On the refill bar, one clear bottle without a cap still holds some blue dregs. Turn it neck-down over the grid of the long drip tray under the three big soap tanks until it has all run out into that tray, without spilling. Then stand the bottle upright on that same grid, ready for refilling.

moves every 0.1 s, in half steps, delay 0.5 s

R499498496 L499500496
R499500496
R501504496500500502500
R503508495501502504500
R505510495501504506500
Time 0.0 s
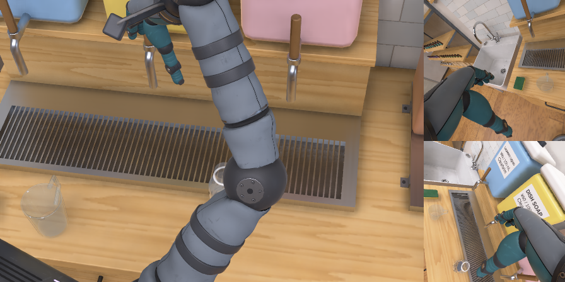C553 R469685426500600500443500582096t515488623i521606624m504606625r487607622l472604602e502686370 L388702390499600500559501419096t515512623i521394624m504394625r487393622l472396602e362681323

R507516495502506508500
R509522494502508510500
R511526494503510514500
R513530493503512516500
R515536493503512518500
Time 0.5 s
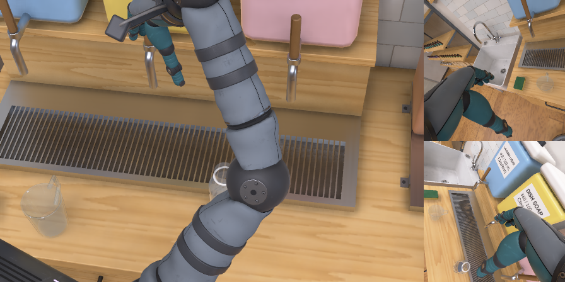C553 R469686426498600500444499583096t515488623i521606624m504606625r487607622l472604602e504687370 L388702390499600500559501419096t515512623i521394624m504394625r487393622l472396602e362681323

R517542493504514520500
R519548492502516522500
R519552492502516522500
R515542493503512518500e511594547
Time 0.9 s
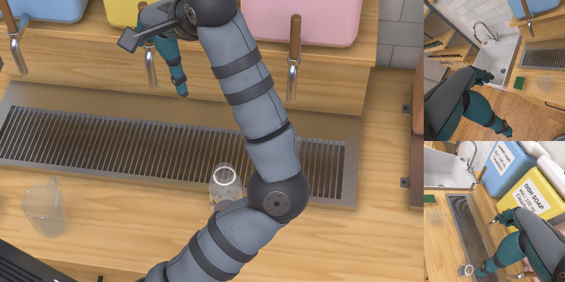C553 R471691425490600502449494586096t515488623i521606624m504606625r487607622l472604602e511694369 L388702390499600500559501419096t515512623i521394624m504394625r487393622l472396602e362681323

R507522495502508510500e496564544
R503512495499504506500
R503508493501502504500
R499506494502502502500e485524529
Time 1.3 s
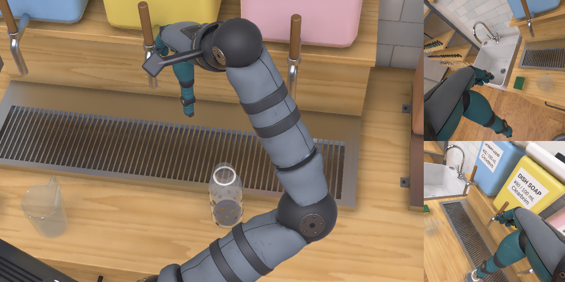C553 R474701425476597506461484591096t515488623i521606624m504606625r487607622l472604602e521710371 L388702390499600500559501419096t515512623i521394624m504394625r487393622l472396602e362681323

R497504494e483520528
R501508496500502502500e481524530
R507512495499504506500e481530530
R505512495499504506500e489526516 Le507504505
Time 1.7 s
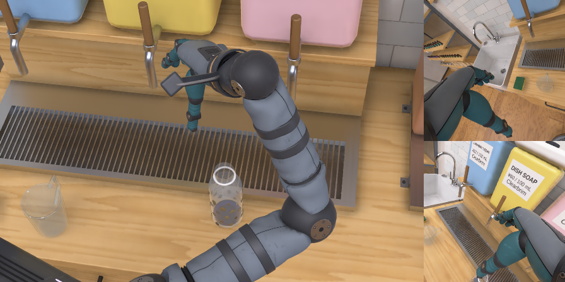C553 R476707424466594509469479593096t515488623i521606624m504606625r487607622l472604602e521726380 L388702390499600500559501419096t515512623i521394624m504394625r487393622l472396602e361681323

R503510495501502504500e499520504 Le505498503
R503510495501504504500e502518498 Le502496502
R505510495501504506500e505520493 Le502496502
R511524492502508512500e500546498
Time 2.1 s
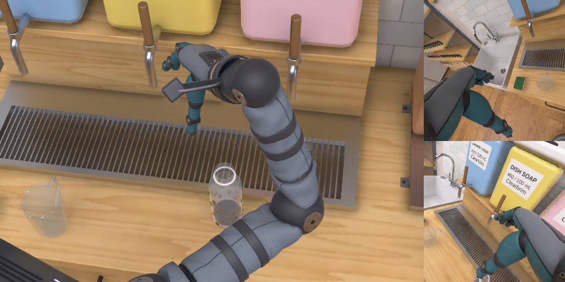C553 R476709424464593511471478593096t515488623i521606624m504606625r487607622l472604602e518731386 L388702390499600500559501419096t515512623i521394624m504394625r487393622l472396602e362681323

R518544490504516520500e492576500
R520556490505518526500e490592490
R520558490503518526500e488594480
R520556490503518526500e488588470
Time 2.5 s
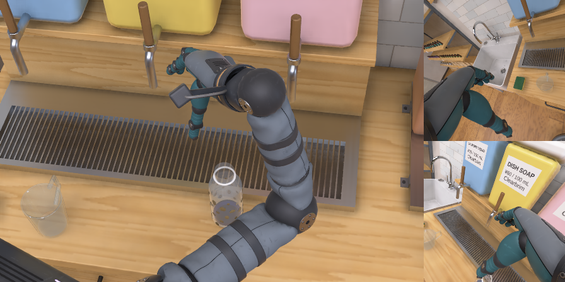C553 R477712424461591512475477594096t515488623i521606624m504606625r487607622l472604602e517736388 L388702390499600500559501419096t515512623i521394624m504394625r487393622l472396602e362681323

R520556488503518526500e486588458
R520558488503518526500e480588451
R520558490505518526500e467586455
R520558490505518526500e454582460
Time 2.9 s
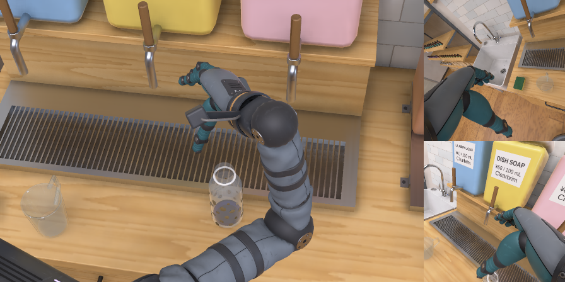C553 R480720423450584519488471595096t515488623i521606624m504606625r487607622l472604602e515751387 L388702390499600500559501419096t515512623i521394624m504394625r487393622l472396602e362680323

R518558490503518526500
R518558490503518526500
R518556488505518524500
R518556488505518524500
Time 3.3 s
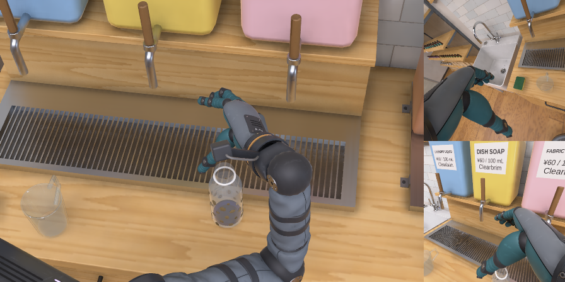C553 R483733422437572529508469595096t515488623i521606624m504606625r487607622l472604602e512771378 L388702390499600500559501419096t515512623i521394624m504394625r487393622l472396602e362680322

R518558488503518526500
R516558489503518526500
R516558489505518526500
R518558488505518526500
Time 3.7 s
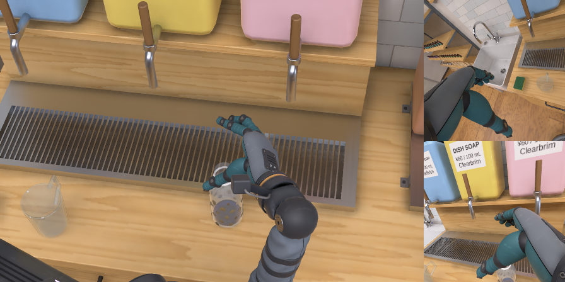C553 R487746421429557541528469591096t515488623i521606624m504606625r487607622l472604602e499788370 L388702390499600500559501419096t515512623i521394624m504394625r487393622l472396602e362680323

R516558489503518526500e422514485
R516558489503518526500
R516558489505518526500e429502500
R514554489505516524500e436494517
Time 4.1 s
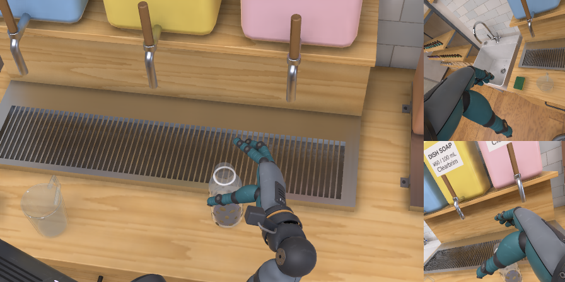C553 R491758420426541553546474585096t515488623i521606624m504606625r487607622l472604602e482799362 L388702390499600500559501419096t515512623i521394624m504394625r487393622l472396602e362680323

R513548491502516522500e446490527
R511544492502514520500e457488531
R511540492501512518500e467486531
R509534492503510514500e474488525
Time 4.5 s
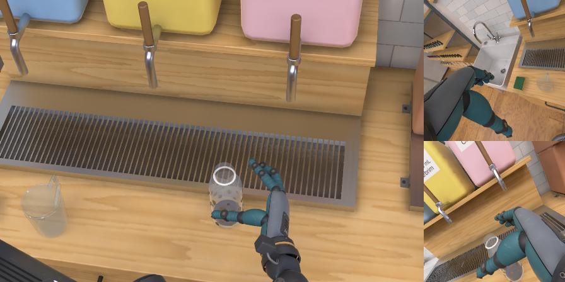C553 R495770418428524565562482576096t515488623i521606624m504606625r487607622l472604602e464803357 L388702390499600500559501419096t515512623i521394624m504394625r487393622l472396602e362680323

R507528493502508512500e481490520
R507522493502506510500e487492517
R505516495502506508500e491492516
R503510495e493494518
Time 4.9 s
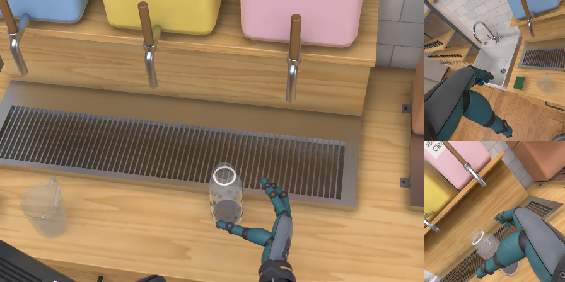C553 R498781417433510574573492567096t515488623i521606624m504606625r487607622l472604602e452801362 L388702390499600500559501419096t515512623i521394624m504394625r487393622l472396602e362681323

R502506498498502502500e497494517
R502502498498502502500e498496511
hold
hold
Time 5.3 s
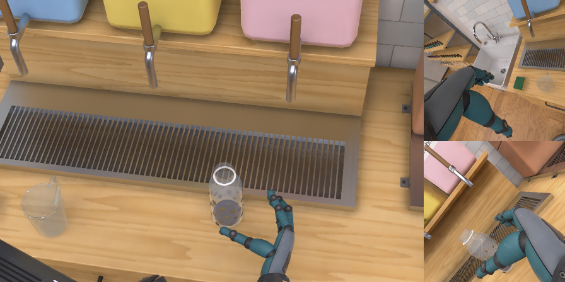C553 R499787417438502578578499562096t515488623i521606624m504606625r487607622l472604602e448799367 L388702390499600500559501419096t515512623i521394624m504394625r487393622l472396602e362680323

hold
hold
R499498496
R499498494
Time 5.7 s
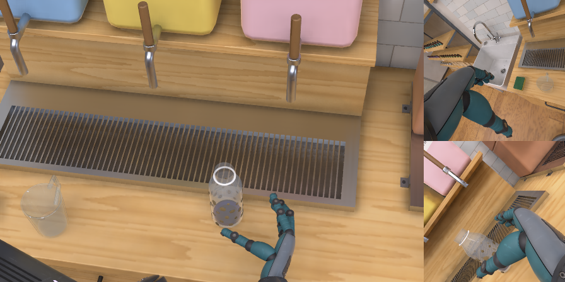C553 R500789417440500580580501560096t515488623i521606624m504606625r487607622l472604602e447798370 L388702390499600500559501419096t515512623i521394624m504394625r487393622l472396602e362680323

R499498494
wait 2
R496500501e498496511
R493502505e494490520
R488504512e489484529
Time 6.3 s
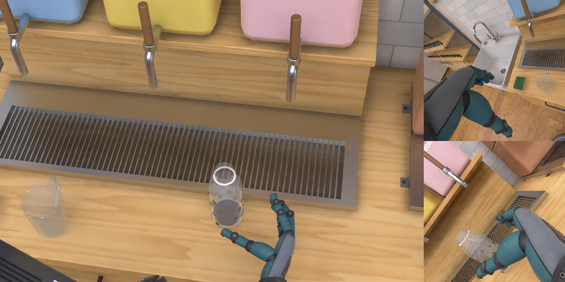C553 R500789416440501580580501560096t515488623i521606624m504606625r487607622l472604602e447798370 L388702390499600500559501419096t515512623i521394624m504394625r487393622l472396602e362680323

R483506520e485478536
R478506525e481474538
R476506525e479472537
R478504523e480472534
R480504522e480476524
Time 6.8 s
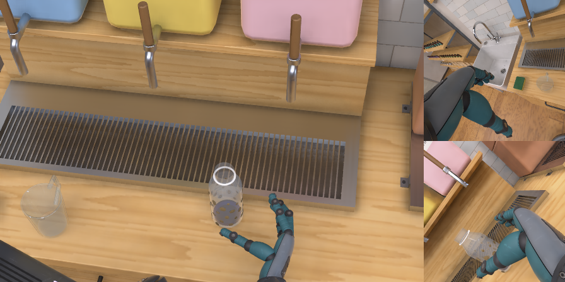C553 R499789417440501580580501560096t515488623i521606624m504606625r487607622l472604602e446797372 L388702390499600500559501419096t515512623i521394624m504394625r487393622l472396602e362680323

R480502522e482476522
R480502522e483472528
R481502520e487472525
R483500518e487478519
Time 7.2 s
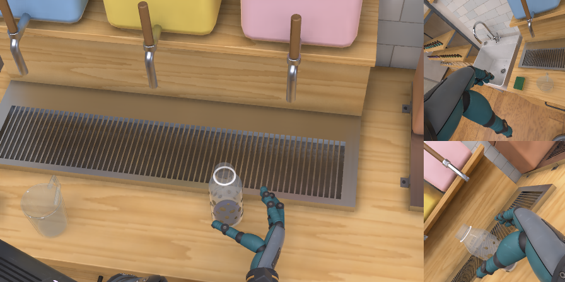C553 R495791423440500580580501560096t515488623i521606624m504606625r487607622l472604602e442791380 L388702390499600500559501419096t515512623i521394624m504394625r487393622l472396602e362680323

R488500512e490486510
R493500505
R496498501
hold
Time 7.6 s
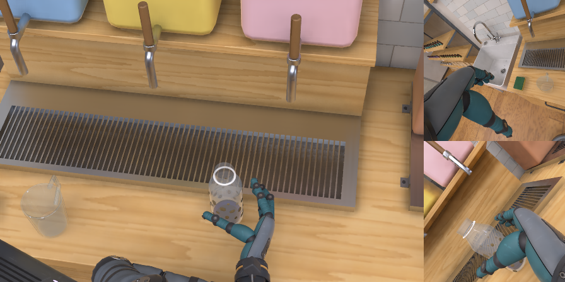C553 R491792428440500580580501560096t515488623i521606624m504606625r487607622l472604602e438786386 L388702390499600500559501419096t515512623i521394624m504394625r487393622l472396602e362680323

hold
hold
R498498500t500505501i500495501m500495500r500495500l500497502e500492508
R497498505e500488512
